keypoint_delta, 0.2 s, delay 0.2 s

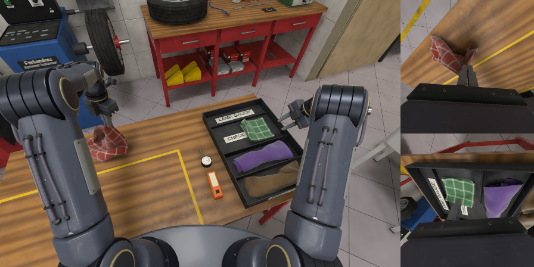R 372 638 548, -40 89 20, 31 34 -89, 30. L -373 573 496, -8 99 -9, 92 4 -39, 2. Base. Head 0 52. Camera 755, 0 79 61, 100 0 0

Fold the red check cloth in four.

R500500500 L508451472508501526514501513
